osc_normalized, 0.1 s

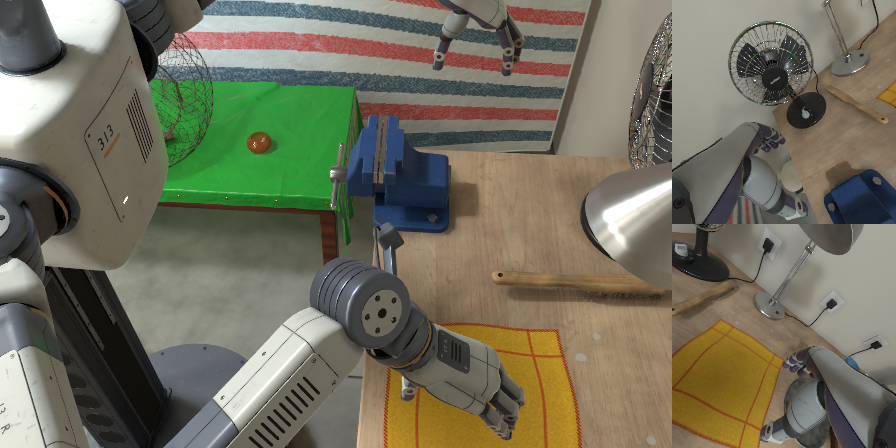R 571 -248 572, 0 0 -100, 100 0 0, 88, tips 15 -5 124, 21 97 125, 4 99 125, -12 99 122, -28 99 105. L 582 255 667, 0 0 -100, -100 0 0, 88, tips 15 5 124, 21 -97 125, 4 -99 125, -13 -99 122, -28 -99 105. Base. Camera 508 -594 1252, -12 65 -75, 99 13 -4

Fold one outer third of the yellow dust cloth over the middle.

[-0.026, -0.019, -0.037, -0.001, 0.000, 0.007, -0.38, 0.001, 0.031, 0.000, 0.000, -0.027, 0.000, 0.000, -0.031, 0.000, 0.000, -0.031, 0.000, 0.003, -0.028, 0.005, -0.030, -0.134, -0.066, 0.000, 0.000, 0.000, -0.38, 0.000, -0.031, 0.000, 0.000, 0.028, 0.000, 0.000, 0.031, 0.000, 0.000, 0.031, 0.000, 0.003, 0.028, 0.005, 0.000, 0.000, 0.000]
